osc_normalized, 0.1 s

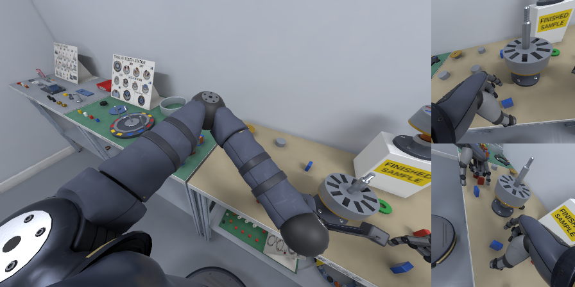R 401 -366 62, -15 14 -98, 67 74 0, 56, tips 15 -2 125, 15 96 125, 7 43 74, -10 41 66, -22 40 59. L 389 -125 63, 9 -39 -91, -98 -22 -1, 56, tips 15 1 125, 15 -95 125, 6 -44 74, -10 -40 66, -21 -39 59. Base. Camera 123 38 519, 64 34 -69, 47 -88 0

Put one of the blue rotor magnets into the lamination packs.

[0.000, 0.000, 0.000, 0.000, 0.000, 0.000, -0.18, 0.000, 0.000, 0.000, 0.000, 0.000, 0.000, 0.000, 0.000, 0.000, 0.000, 0.000, 0.000, 0.000, 0.000, 0.000, 0.002, -0.008, -0.027, 0.000, 0.000, 0.000, -0.13, 0.002, -0.015, -0.001, 0.000, 0.013, 0.003, 0.000, 0.000, 0.000, 0.000, 0.000, 0.000, 0.000, 0.000, 0.000, 0.000, 0.000, 0.000]
